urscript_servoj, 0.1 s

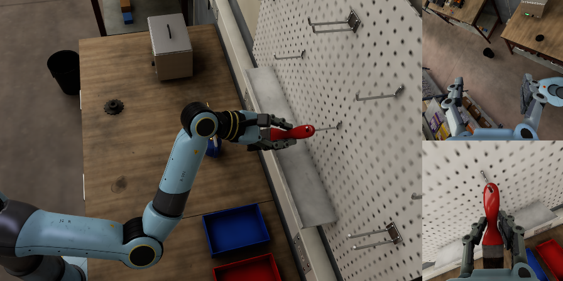R joints 45 52 94 8 -85 -123, 556 -680 647, 60 -70 -40, -80 -48 -37, 26. L joints 52 124 114 -66 95 -5, 255 496 815, 60 23 -77, -20 -89 -42, 104. Torso joints 703. Camera 53 -756 1344, 47 26 -84, 53 -84 4
servoj([0.7795, 0.9159, 1.6362, 0.1356, -1.4878, -2.1425]) # right
rq_move(192) # right
servoj([0.9061, 2.1624, 1.9858, -1.1545, 1.6518, -0.0915]) # left
rq_move(0) # left
set_torso([0.703])

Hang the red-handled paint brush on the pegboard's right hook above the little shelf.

servoj([0.6905, 0.9881, 1.6665, 0.1790, -1.4044, -2.1844]) # right
rq_move(253) # right
servoj([0.9052, 2.1646, 1.9868, -1.1540, 1.6498, -0.0911]) # left
